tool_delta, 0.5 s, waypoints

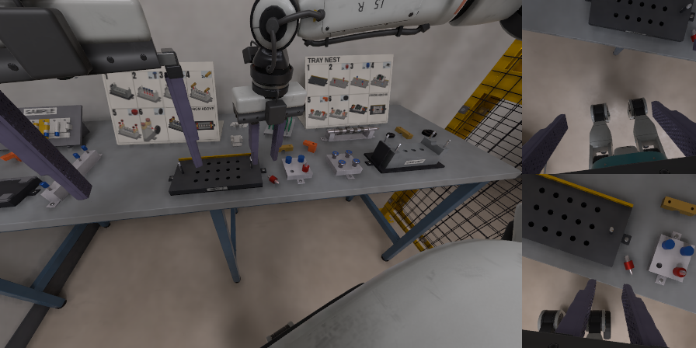R 8 263 348, -5 99 13, 95 0 30, 40. L -159 156 175, 0 100 0, 90 0 44, 128. Base. Head -26 43. Camera 405, 0 68 73, 100 0 0

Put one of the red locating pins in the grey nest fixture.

R504552541515552467498 L500500500 B499500500 E501500
